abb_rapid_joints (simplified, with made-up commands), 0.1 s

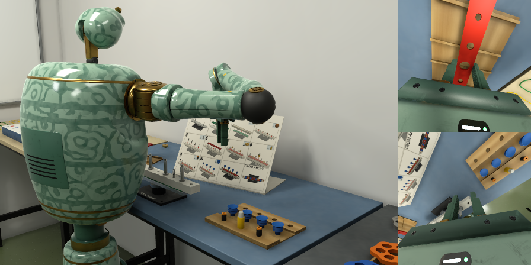R joints 101 87 -82 141 -121 121 -126, 290 -337 230, 0 0 -100, -65 -76 0, 28. L joints 80 47 -89 96 107 -97 85, 491 254 64, 1 0 -100, -11 99 0, 35. Torso joints 356. Base. Camera -916 -1044 586, 81 54 -23, 55 -84 -1
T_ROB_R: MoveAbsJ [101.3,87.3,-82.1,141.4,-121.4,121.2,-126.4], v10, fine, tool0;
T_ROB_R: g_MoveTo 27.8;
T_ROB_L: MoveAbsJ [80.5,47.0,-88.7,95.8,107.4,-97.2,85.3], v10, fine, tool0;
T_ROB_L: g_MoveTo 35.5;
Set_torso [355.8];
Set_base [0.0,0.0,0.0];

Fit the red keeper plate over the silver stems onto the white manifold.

T_ROB_R: MoveAbsJ [101.3,87.4,-82.1,141.4,-121.4,121.1,-126.5], v10, fine, tool0;
T_ROB_L: MoveAbsJ [83.3,47.8,-89.1,101.7,110.8,-100.8,86.7], v300, fine, tool0;
T_ROB_L: g_MoveTo 0.3;
Set_base [0.2,0.1,0.0];
